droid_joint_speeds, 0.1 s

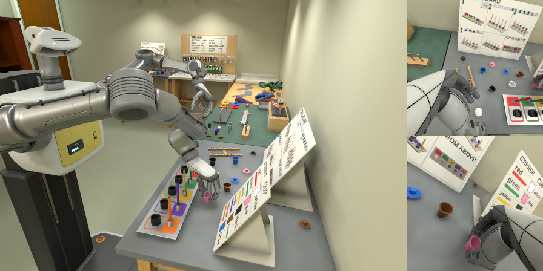R joints 110 19 -111 89 -108 73 -62, 604 28 28, 4 -11 -99, 93 -35 8, 21, tips 16 33 133, 25 69 135, 7 71 135, -11 44 70. L joints 87 111 -93 106 -52 60 -144, 469 400 221, -25 -65 -72, -84 -23 50, 47, tips 13 -19 134, 26 -82 136, 7 -82 136, -11 -43 71. Torso joints 636. Base. Camera 748 -661 579, -21 89 -40, 97 24 1

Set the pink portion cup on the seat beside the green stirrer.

[0.16, 0.02, 0.09, 0.04, 0.15, 0.19, 0.09, 0.94, 0.004, 0.041, -0.007, -0.001, -0.020, -0.006, 0.000, -0.022, -0.012, 0.000, 0.000, 0.000, 0.00, 0.01, 0.00, 0.00, 0.00, 0.00, -0.01, 0.55, 0.000, 0.000, 0.000, 0.000, 0.000, 0.000, 0.000, 0.000, 0.000, 0.000, 0.000, 0.000, 0.001, 0.000, 0.000, 0.00]
